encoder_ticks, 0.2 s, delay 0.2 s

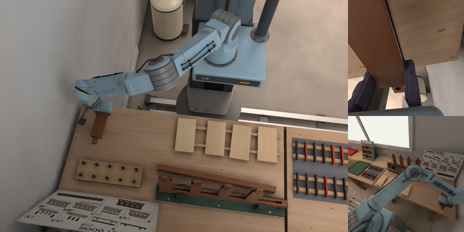R joints 26 69 -55 79 39 74 69, 420 -494 63, 0 1 -100, -3 -100 -1, 45. Torso joints 592. Base. Camera 940 -58 1287, -40 -8 -91, -14 99 -2
2345,2836,1421,2952,2494,2895,2834,45,592,0,0,2048

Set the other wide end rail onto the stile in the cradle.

2345,2835,1421,2954,2494,2895,2833,36,592,0,24,2048
